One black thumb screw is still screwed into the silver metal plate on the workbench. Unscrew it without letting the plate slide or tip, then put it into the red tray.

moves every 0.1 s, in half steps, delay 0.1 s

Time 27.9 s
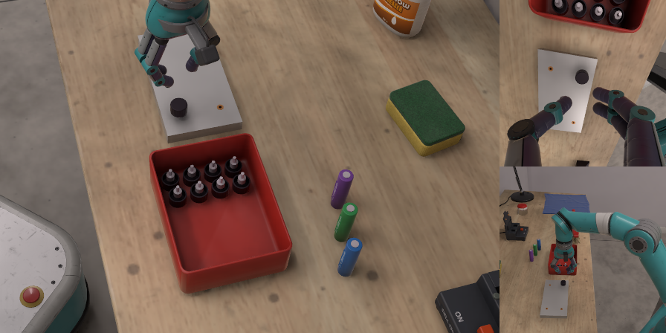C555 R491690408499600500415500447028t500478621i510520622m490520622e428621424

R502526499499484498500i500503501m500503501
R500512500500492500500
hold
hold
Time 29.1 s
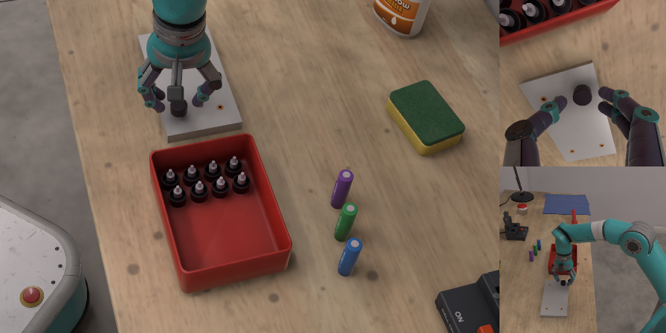C555 R491702408500600500400500502033t500476622i510523623m490523623e430623423

R500514500500568500500
R500506500500544500500
R500502500500518500500
hold
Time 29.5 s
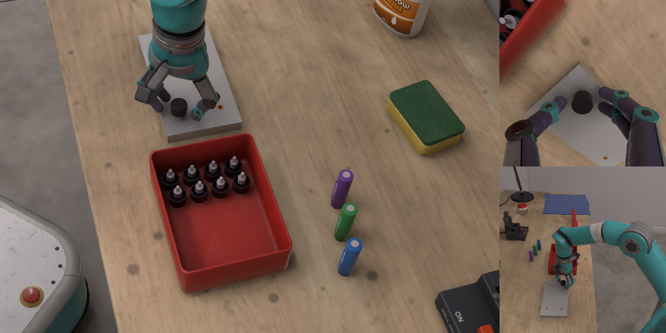C555 R491704408500600500409500541033t500476622i510523623m490523623e431624423

hold
R500498500t500504500i500496500m500496500
R501496498t500505500i500495500m500495500
Ri500495500m500495500
R500498500500498500500t500505500i500495500m500495500
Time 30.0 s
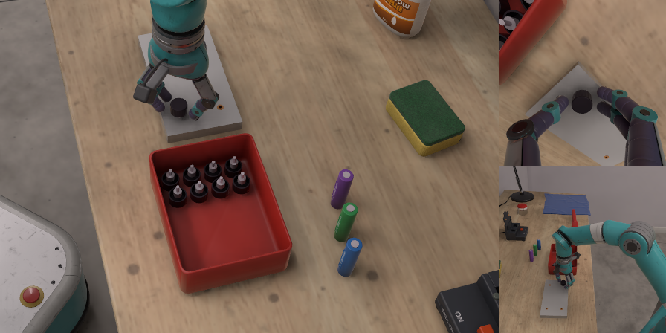C555 R491704408500600500409500540026t500479622i510520623m490520623e431624423

Rt500505500i500495500m500495500
R500500500500498500500t500505500i500495500m500495500
Rt500499500i500495500m500495500
R500500500500498500500t500499500i500495500m500495500
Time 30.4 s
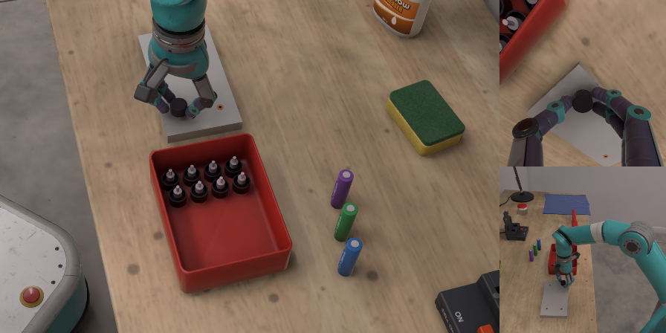C555 R491704408500600500408500539017t500483622i510515623m490515623e431624423

R500500500500496500500i500495500m500499500
R500500500500494500500t500506499i500497499m500497499
R502500499500486500500t500510497i500495497m500494497
R500500500500472500500t500511496i500493497m500492497
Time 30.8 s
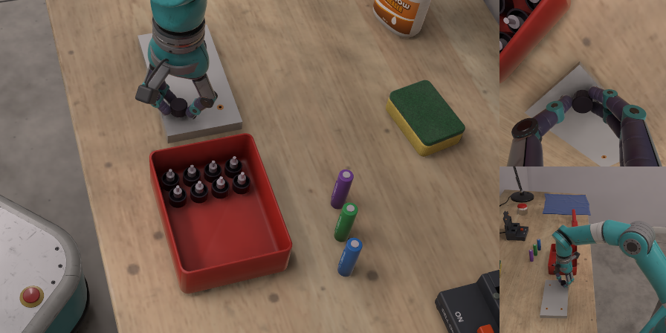C555 R491704408500600500407500536016t500483622i510513624m490513623e431624423

R500500500500438500500t500508497i500494497m500494497
R500500500500406500500m500494498
R500498500500388500500
R500498500500384500500
